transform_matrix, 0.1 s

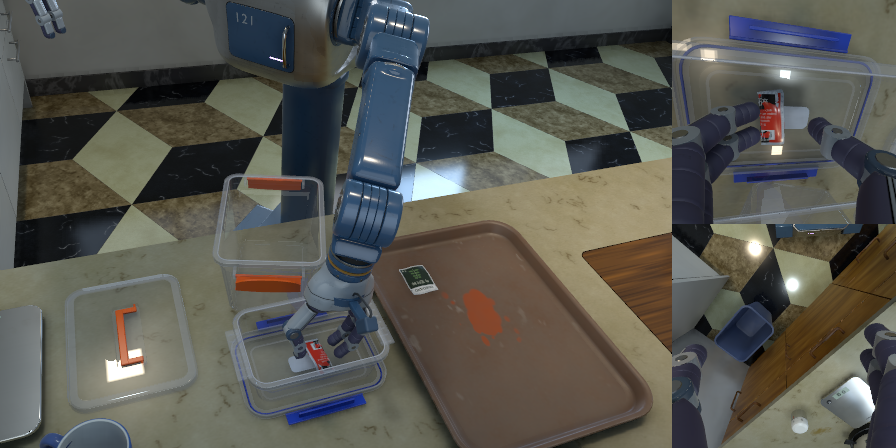R 548 -225 316, 0 0 -100, 0 100 0, 126, tips 0 -75 146, 12 74 147, -12 74 147. L 707 411 50, 15 -12 -98, 73 -65 19, 40, tips 0 29 146, 12 -28 147, -12 -28 147. Camera 1188 601 723, -71 -27 -65, -42 90 8
right matrix: -1.000 0.000 -0.004 0.548 0.000 1.000 0.000 -0.225 0.004 0.000 -1.000 0.316; gripper: 0.126; thumb: 0.000 -0.075 0.146; index: 0.012 0.074 0.147; middle: -0.012 0.074 0.147
left matrix: 0.665 0.732 0.150 0.707 0.747 -0.654 -0.121 0.411 0.009 0.193 -0.981 0.050; gripper: 0.040; thumb: 0.000 0.029 0.146; index: 0.012 -0.028 0.147; middle: -0.012 -0.028 0.147

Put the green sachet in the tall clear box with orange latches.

right matrix: -1.000 0.000 -0.002 0.547 0.000 1.000 0.000 -0.225 0.002 0.000 -1.000 0.316
left matrix: 0.661 0.738 0.135 0.691 0.750 -0.653 -0.102 0.422 0.013 0.168 -0.986 0.087; gripper: 0.042; thumb: 0.000 0.030 0.146; index: 0.012 -0.029 0.147; middle: -0.012 -0.029 0.147
